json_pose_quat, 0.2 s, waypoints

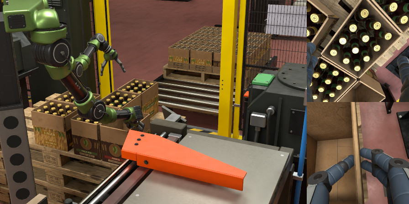R 552 225 779, 46 46 -76, 71 -71 0, 5, tips 0 -10 146, 12 12 147, -12 12 147. L 520 676 993, 7 5 -100, 98 -18 6, 126, tips 0 75 145, 12 -74 147, -12 -74 147. Camera -36 -1910 1862, 28 88 -38, 95 -31 -2
{"right": {"position": [0.552, 0.225, 0.779], "rotation": [0.135, -0.866, -0.357, -0.322], "gripper": 0.005, "thumb": [0.000, -0.010, 0.146], "index": [0.012, 0.012, 0.147], "middle": [-0.012, 0.012, 0.147]}, "left": {"position": [0.520, 0.676, 0.993], "rotation": [0.003, 0.766, 0.642, 0.045], "gripper": 0.126, "thumb": [0.000, 0.075, 0.145], "index": [0.012, -0.074, 0.147], "middle": [-0.012, -0.074, 0.147]}}

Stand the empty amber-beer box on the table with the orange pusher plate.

{"right": {"position": [0.552, 0.224, 0.779], "gripper": 0.003, "thumb": [0.000, -0.011, 0.146], "index": [0.012, 0.006, 0.146], "middle": [-0.012, 0.013, 0.146]}, "left": {"rotation": [0.003, 0.766, 0.641, 0.046]}}
